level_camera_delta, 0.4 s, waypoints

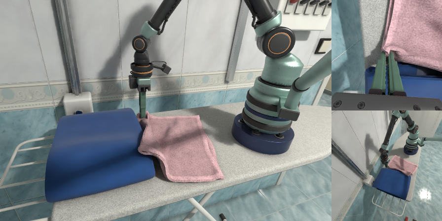R -64 331 591, 1 100 0, 28 0 -96, 3. Camera 1244, 2 47 88, 100 -5 0

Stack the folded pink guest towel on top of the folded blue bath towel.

R493434504500497501502
